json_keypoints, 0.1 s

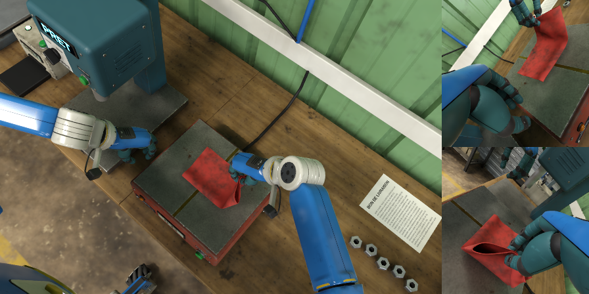R 568 -16 90, 0 6 -100, 0 100 6, 0, tips 15 42 123, 21 55 125, 4 54 124. L 438 209 105, 0 1 -100, -93 37 0, 24, tips 15 -27 124, 21 -66 126, 4 -67 125. Base. Camera 233 -165 937, 39 26 -89, 65 -76 6
{"right": {"points": [567.4, -22.5, 209.9, 567.6, -25.6, 89.5, 567.6, -5.6, 90.6], "thumb": [15.3, 41.6, 122.7], "index": [20.9, 55.0, 124.5], "middle": [3.9, 53.9, 123.9]}, "left": {"points": [437.7, 208.6, 225.3, 417.3, 217.4, 105.3, 458.3, 201.2, 105.3], "thumb": [15.2, -27.3, 124.0], "index": [20.8, -66.1, 125.6], "middle": [3.7, -66.6, 125.0]}, "base": [0.0, 0.0, 0.000]}

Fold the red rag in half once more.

{"right": {"points": [567.6, 3.3, 218.5, 568.2, -8.5, 98.7, 568.2, 11.5, 98.4], "thumb": [15.9, 47.8, 120.6], "index": [20.3, 50.7, 123.2], "middle": [4.0, 52.9, 123.5]}, "left": {"points": [437.7, 208.9, 225.3, 417.3, 217.6, 105.3, 458.4, 201.3, 105.3], "thumb": [15.1, -27.1, 124.0], "index": [20.9, -65.9, 125.2], "middle": [3.8, -66.7, 125.0]}, "base": [0.0, -0.1, 0.000]}
